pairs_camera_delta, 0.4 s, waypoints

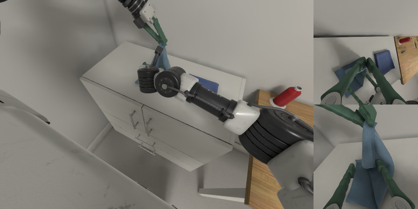R -21 -190 640, 2 -43 90, 98 18 6, 72. L 29 -296 587, 60 43 67, 58 34 -74, 3. Camera 1277, 0 -56 -83

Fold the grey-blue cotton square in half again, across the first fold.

R: position x=+3 y=-8 z=+10 rotation rx=+0.3 ry=-0.2 rz=+0.0 | L: position x=+0 y=+0 z=+0 grip=-1
